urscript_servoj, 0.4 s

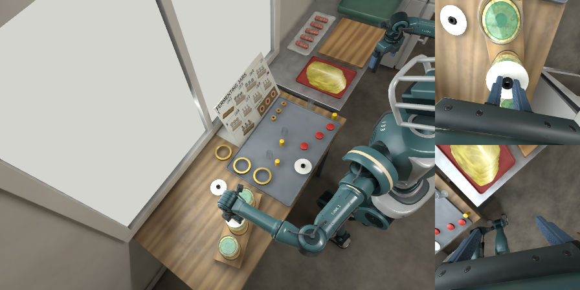R joints 100 73 -81 115 -79 105 -127, 379 -335 286, 0 0 -100, -17 -99 0, 110. L joints 68 102 -72 83 -85 87 -96, 285 651 190, 0 0 -100, -98 -21 0, 20. Torso joints 394. Base. Camera -50 750 1400, 47 -18 -87, -60 -78 -16
servoj([1.7427, 1.2785, -1.4134, 2.0111, -1.3839, 1.8361, -2.2088]) # right
rq_move(0) # right
servoj([1.1909, 1.7871, -1.2616, 1.4485, -1.4844, 1.5208, -1.6834]) # left
rq_move(208) # left
set_torso([0.394])
set_base([0.000, 0.000, 0.0000])

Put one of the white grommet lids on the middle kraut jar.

servoj([1.1758, 1.7864, -1.2903, 1.4514, -1.4774, 1.4764, -1.6824]) # left
rq_move(231) # left
set_base([0.000, 0.000, 0.0002])
